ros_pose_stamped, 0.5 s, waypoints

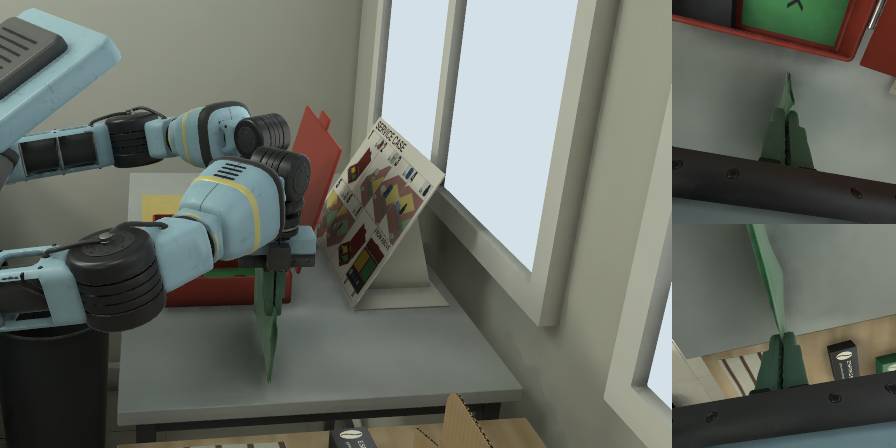R 610 -115 971, 0 0 -100, 100 0 0, 2. L 611 84 970, 0 0 -100, 100 -1 0, 2. Base. Camera 438 -1217 1533, 21 91 -36, 98 -20 7
right_pose: {position: {x: 0.6098, y: -0.1154, z: 0.9711}, orientation: {x: 0.708, y: 0.706, z: 0.000, w: 0.001}}
right_gripper: {position: 0.0021}
left_pose: {position: {x: 0.6106, y: 0.0839, z: 0.9704}, orientation: {x: 0.710, y: 0.705, z: -0.001, w: 0.001}}
left_gripper: {position: 0.0021}
base: {forward: 0.0000, left: 0.0000, turn_left: 0.000}

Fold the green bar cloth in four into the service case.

right_pose: {position: {x: 0.6023, y: -0.1149, z: 0.9644}, orientation: {x: 0.708, y: 0.706, z: 0.011, w: 0.009}}
right_gripper: {position: 0.0000}
left_pose: {position: {x: 0.6030, y: 0.0842, z: 0.9646}, orientation: {x: 0.709, y: 0.705, z: 0.011, w: 0.009}}
left_gripper: {position: 0.0000}
base: {forward: 0.0001, left: 0.0001, turn_left: 0.000}
